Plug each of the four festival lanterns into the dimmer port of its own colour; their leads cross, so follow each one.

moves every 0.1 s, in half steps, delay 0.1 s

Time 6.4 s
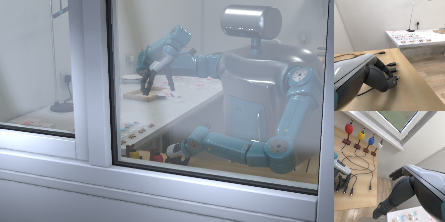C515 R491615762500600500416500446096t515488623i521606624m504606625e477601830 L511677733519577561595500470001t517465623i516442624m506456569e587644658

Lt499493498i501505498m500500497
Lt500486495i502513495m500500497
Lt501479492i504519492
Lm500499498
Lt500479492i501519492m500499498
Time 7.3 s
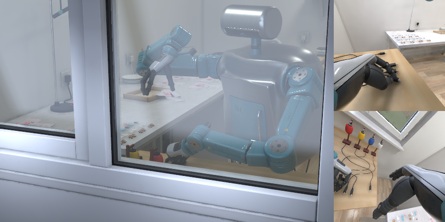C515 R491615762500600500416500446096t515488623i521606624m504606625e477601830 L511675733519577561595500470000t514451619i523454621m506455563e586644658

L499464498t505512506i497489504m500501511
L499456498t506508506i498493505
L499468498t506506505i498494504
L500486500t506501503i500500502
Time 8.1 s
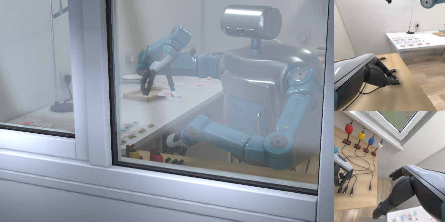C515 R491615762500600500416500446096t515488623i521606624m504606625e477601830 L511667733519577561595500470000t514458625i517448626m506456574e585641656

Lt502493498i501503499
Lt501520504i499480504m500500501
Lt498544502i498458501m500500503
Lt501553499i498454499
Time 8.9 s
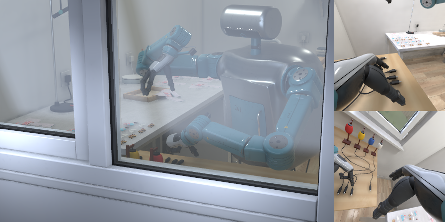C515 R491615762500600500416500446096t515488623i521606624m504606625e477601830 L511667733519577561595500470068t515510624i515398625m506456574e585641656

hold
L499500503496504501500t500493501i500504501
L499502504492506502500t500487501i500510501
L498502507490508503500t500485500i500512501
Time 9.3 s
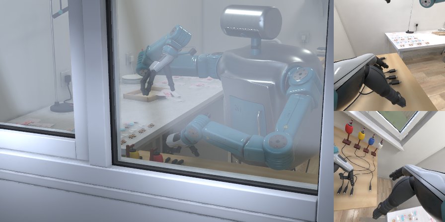C515 R491615762500600500416500446096t515488623i521606624m504606625e477601830 L511667733520578560595500468066t515508624i515400625m506456574e584640656

L499502509491508505500t500488495i500508499e484486501
L499502509489508506500t500489489i500508492
L498502507489506506500t500488484i500510486
L498500507490506503500t501490486i501511483
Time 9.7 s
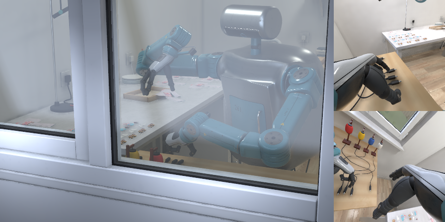C515 R491615762500600500416500446096t515488623i521606624m504606625e477601830 L510668734520583553593501463041t516491617i515414622m506456574e581638656

L499502509490508503500t501488492i501510489
L499502509490508503500t501489497i501510495
L498502507491508505500t500494499i501510499
L499502504491506505500t501493499i501506499
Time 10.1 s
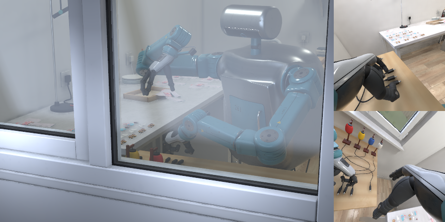C515 R491615762500600500416500446096t515488623i521606624m504606625e477601830 L510668736521586546591500458021t517477607i516427608m506456574e578637657

L500504506490506503500t500497500
L501502508490508503500t500501499i501503498m500500499
L498500507491508505500t499503500i500502500m499500500
L499500503t500499500
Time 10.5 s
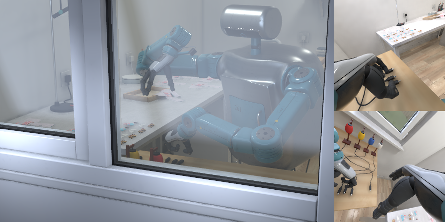C515 R491615762500600500416500446096t515488623i521606624m504606625e477601830 L510669737520590539589500454015t517475606i518433607m506456574e576635659

Lm500500501
Lt501496499i501504499m500500499
Lt501499500i500501500m500500501
Lt501497499i501504499m500500499
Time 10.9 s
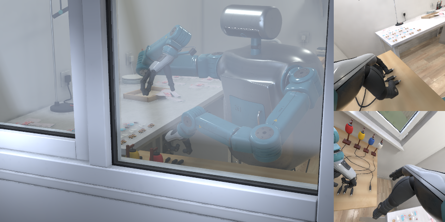C515 R491615762500600500416500446096t515488623i521606624m504606625e477601830 L510669737520591537588500453012t517473606i518435607m506456574e575635659

L503502495t500499500i500501500
L506504486t499505502i499494502m501500500
L508504481t498511504i497486504m500500501
L510504478t498513504i497484504
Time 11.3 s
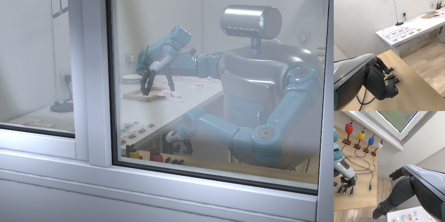C515 R491615762500600500416500446096t515488623i521606624m504606625e477601830 L511669735520591537588500453014t517474607i517433608m506457573e576635658

L509504476t498511502
L509506476t499507501
L507504483
L503502491
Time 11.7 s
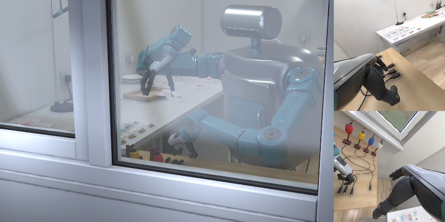C515 R491615762500600500416500446096t515488623i521606624m504606625e477601830 L513671731520591537588500453033t515486610i515420611m506457574e580635655

hold
hold
L501522502
L503542503
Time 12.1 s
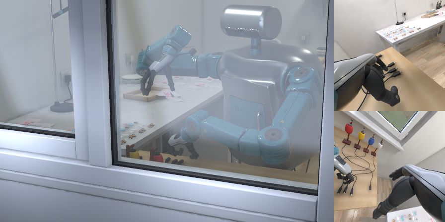C515 R491615762500600500416500446096t515488623i521606624m504606625e477601830 L513671730520591537588500453034t515487610i515420611m506457574e581635655

L503544503
L501532502
L506518498
L513506494
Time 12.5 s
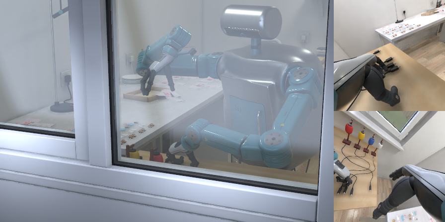C515 R491615762500600500416500446096t515488623i521606624m504606625e477601830 L513679730520591537588500453034t515487610i515419611m506457574e582639656

L518500492
L518500492
L519500494
L519500494
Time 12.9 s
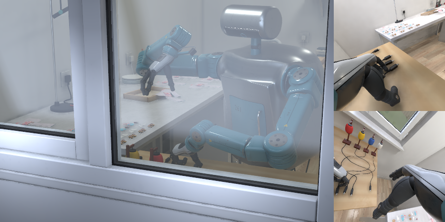C515 R491615762500600500416500446096t515488623i521606624m504606625e477601830 L517679729520591537588500453034t515487610i515419611m506457574e585639655

L519502494
L517500495
L511500496
hold
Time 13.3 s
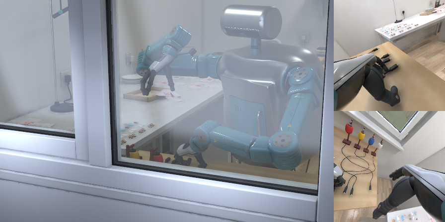C515 R491615762500600500416500446096t515488623i521606624m504606625e477601830 L521679728520591537588500453034t515487610i515419611m506457574e589639653

hold
hold
hold
hold
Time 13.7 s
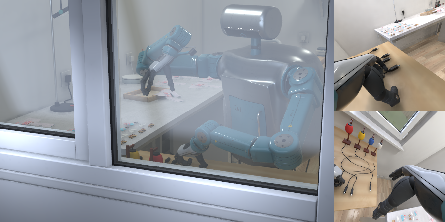C515 R491615762500600500416500446096t515488623i521606624m504606625e477601830 L521679728520591537588500453034t515487610i515419611m506457574e589639653

hold
L496500508496500501500t500498498i500501498
L495500516494500502500t500498500i500502500
L494502521494500502500t500493499i501507499m500500498
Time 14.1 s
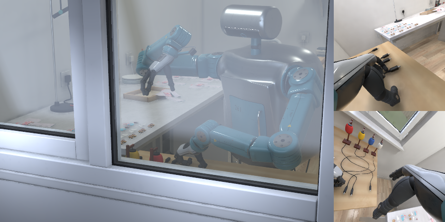C515 R491615762500600500416500446096t515488623i521606624m504606625e477601830 L520679729520591536588500453033t515486609i515420610m506457574e589639653

L493502519495500504500t501490498i502510497m500500497
L493502519495500504500t501497497i501503497m500500501
L493502519495500504500t502494498i501504498m500500502
L493500519495500504500t502494499i501505500
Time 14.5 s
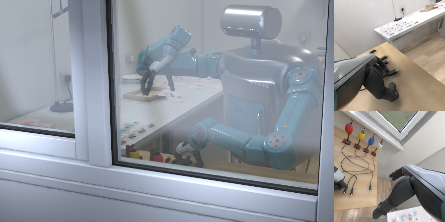C515 R491615762500600500416500446096t515488623i521606624m504606625e477601830 L519680732518593532588500453022t516479607i517427608m506457573e585640655

L495500516t501494500i501505500
L497504511496500501500t500500499i500505500
L499508504t500499500
L500506500
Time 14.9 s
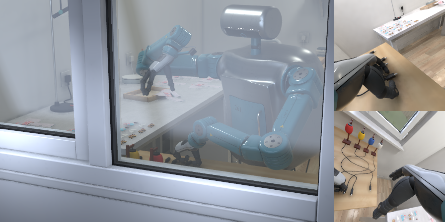C515 R491615762500600500416500446096t515488623i521606624m504606625e477601830 L518680735516594530588500453015t517475607i517433608m506457574e583641657

L499504498t500498500
Lt500496498i501506497m500500498
Lt500491496i502510495m500500497
Lt500491496i502510495m500500497
Lt499502501i499496502m500500502
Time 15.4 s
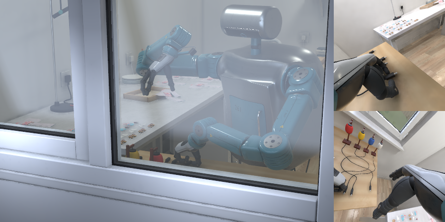C515 R491615762500600500416500446096t515488623i521606624m504606625e477601830 L518681735516594529588499453008t518470605i518438606m506457573e583641658

L500500500i498492504m500500502
Lt499507503i498491504
L500502500t500504502i499496501m500500501
hold
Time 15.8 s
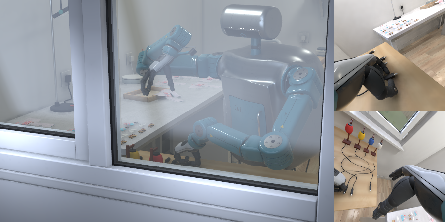C515 R491615762500600500416500446096t515488623i521606624m504606625e477601830 L518681735516594529588500453010t517471605i518435607m506457574e583641658

Li500499501
Lt500502502i500499501
Lt500500501i500502500
Lt500496500i500505500
Lt500496500
Li500505500
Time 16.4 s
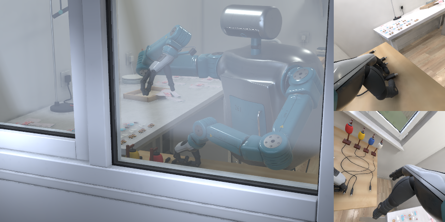C515 R491615762500600500416500446096t515488623i521606624m504606625e477601830 L518681735516594529588500453011t517471606i517435608m506457574e583641658

Lt500497500i501505500
Li501505500
Lt500498500i501505500
Lt500498500i500505500
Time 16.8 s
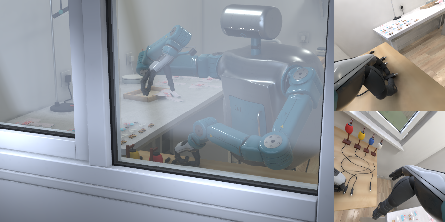C515 R491615762500600500416500446096t515488623i521606624m504606625e477601830 L518681735516594529588500453003t518467606i519441608m506457574e583641658

L500500500t500501500i499500500
L500492500t500499499i500501499m500500498
L500484500t500498498i500502498m500500497
L500480500t500497499m500500497e494486494
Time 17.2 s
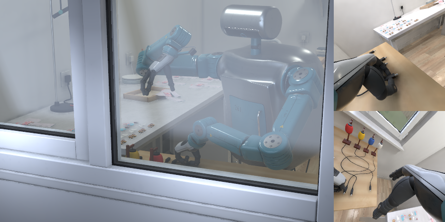C515 R491615762500600500416500446096t515488623i521606624m504606625e477601830 L518680735516594529588500453003t518467606i518443608m506457574e582641658

L500482500t500499500i500502499m500500497
L500482500m500500497
L500480500
L500480500m500500498
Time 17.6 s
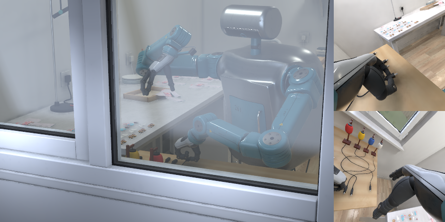C515 R491615762500600500416500446096t515488623i521606624m504606625e477601830 L518676735516594529588500453001t518466606i519443607m506457570e581638657

L500480500
L500480500
L500484500
L500492500
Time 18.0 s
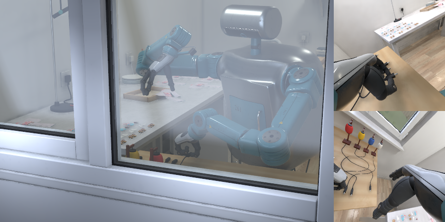C515 R491615762500600500416500446096t515488623i521606624m504606625e477601830 L518672735516594529588500453002t518466606i519443607m506457568e580637656

hold
hold
L501494489497508509500
L503488478492514521500
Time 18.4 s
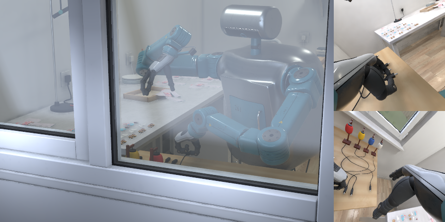C515 R491615762500600500416500446096t515488623i521606624m504606625e477601830 L518671735516594529588500453002t518466606i519443607m506457568e580636656

L505484471490518526500
L505484469490518526500
L503484470490518526500
L502486472490518526500
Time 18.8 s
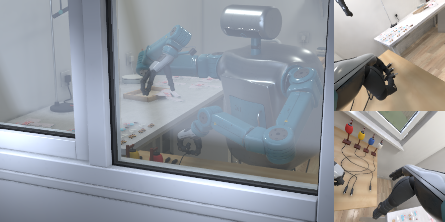C515 R491615762500600500416500446096t515488623i521606624m504606625e477601830 L518668730503598522581510442002t518466606i519443607m506457568e585634652

L504486472490518526500
L503484470488518527500
L505484469488518527500
L505486469489518525500
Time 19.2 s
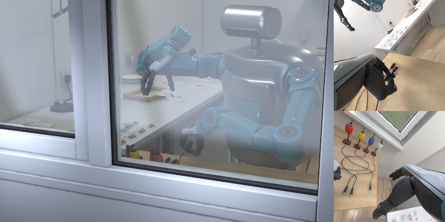C515 R491615762500600500416500446096t515488623i521606624m504606625e477601830 L518665723486598515570520431002t518466606i519443607m506457568e591631647

L505486469489518525500
L503486470490518526500
L504484472490520526500
L504486472490518526500
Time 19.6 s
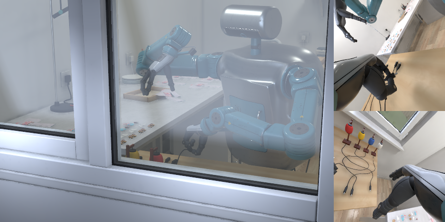C515 R491615762500600500416500446096t515488623i521606624m504606625e477601830 L518662716469595510555526421002t518466606i519443607m506457568e598628644

L505486469490518526500
L505490469490518526500
L505494469490518526500e536480488
L507500468490518526500
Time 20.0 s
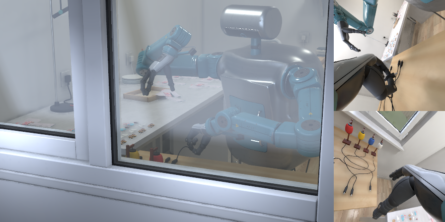C515 R491615762500600500416500446096t515488623i521606624m504606625e477601830 L519658710452588508539529412002t518466606i519443607m506457568e606625641

L504502467490518526500
L502504468490518526500
L502502468488518527500
L502502468488518527500
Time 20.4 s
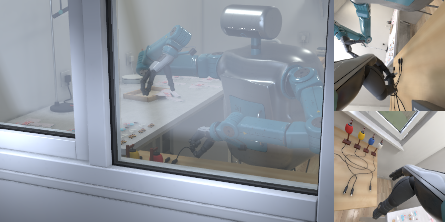C515 R491615762500600500416500446096t515488623i521606624m504606625e477601830 L519658704438578509521528406002t518466606i519443607m506457568e613623640

L503502470488520527500
L501502470489518525500
L500502481493510517500
hold
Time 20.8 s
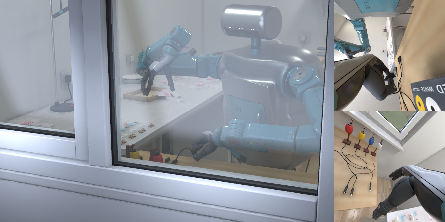C515 R491615762500600500416500446096t515488623i521606624m504606625e477601830 L519658697425566512504522403002t518466606i519443607m506457568e619625641

L500500500
hold
hold
hold
L503502489495508510500
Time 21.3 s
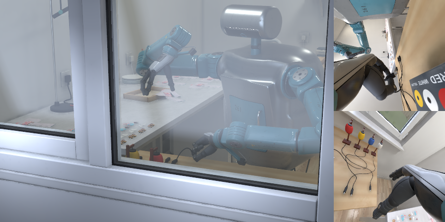C515 R491615762500600500416500446096t515488623i521606624m504606625e477601830 L519658696424563512502521402002t518466606i519443607m506457568e620626641

L505502475490516522500
L504502467490518526500
L502502468490518526500
L502504468490518526500
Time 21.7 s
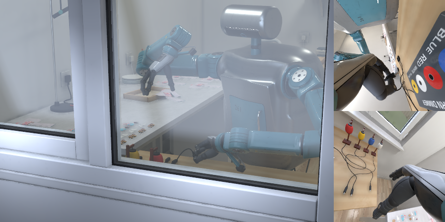C515 R491615762500600500416500446096t515488623i521606624m504606625e477601830 L520658691417553517489515402002t518466606i519443607m506457568e623628642

L502504468490518526500
L500502466488518527500
L499502469489518525500
L500502481493512517500
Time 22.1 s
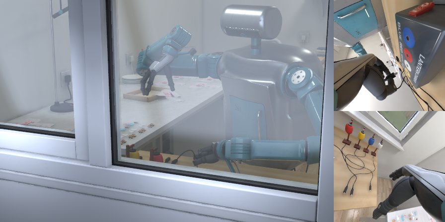C515 R491615762500600500416500446096t515488623i521606624m504606625e477601830 L520658685411538525474503403002t518466606i519443607m506457568e625632644

hold
hold
hold
hold
L500508500503500501500
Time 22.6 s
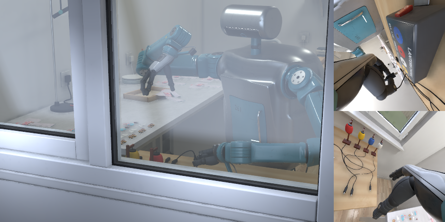C515 R491615762500600500416500446096t515488623i521606624m504606625e477601830 L520658683410533528471500404002t518466606i519443607m506457568e624634644

L499514498503500503500
L499518498504498505500e502526514
L499516498504498505500
L499518498506500505500
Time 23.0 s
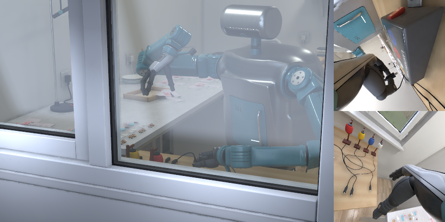C515 R491615762500600500416500446096t515488623i521606624m504606625e477601830 L520660683409531528471501404002t518466606i519443607m506457568e625636646

L499514498504500505500e500524515
L500510500
hold
hold
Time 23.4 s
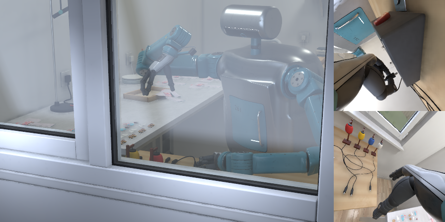C515 R491615762500600500416500446096t515488623i521606624m504606625e477601830 L520663683408528528471503404002t518466606i519443607m506457568e625641649

L500504500
L501506497e500510506
L501508497
L502510499t499498499i500502500e499514511
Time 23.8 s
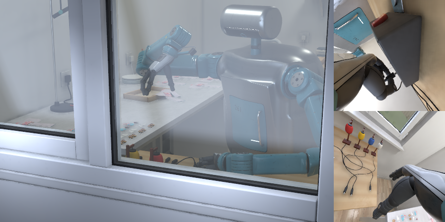C515 R491615762500600500416500446096t515488623i521606624m504606625e477601830 L520664683408528528471503404002t518466606i519443607m506457568e625642649

L502510499
L502510499
Le500510506
hold
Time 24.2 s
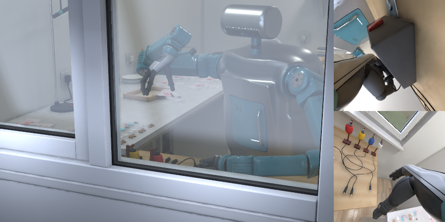C515 R491615762500600500416500446096t515488623i521606624m504606625e477601830 L520666683408528528471502404001t516465606i518443608m506457568e625644651

hold
Lt502498499i501504498
Lm500499499
Lt501495498i501507497
